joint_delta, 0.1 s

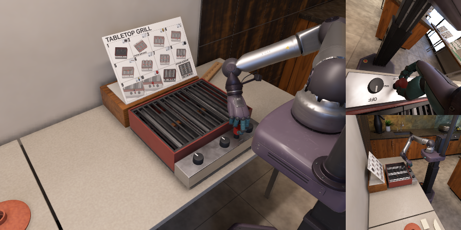R joints 64 90 63 108 116 -79 62, 325 -51 126, -1 -2 -100, -89 45 0, 22, tips 16 26 125, 24 61 125, 7 66 125, -11 43 56, -22 42 51. Torso joints 873. Base. Camera -126 641 833, 61 -48 -64, -62 -79 1

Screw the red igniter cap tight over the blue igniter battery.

R548507505510516548573485t500524493i498491497m499489496r500499500l500500500 T499 B500500500
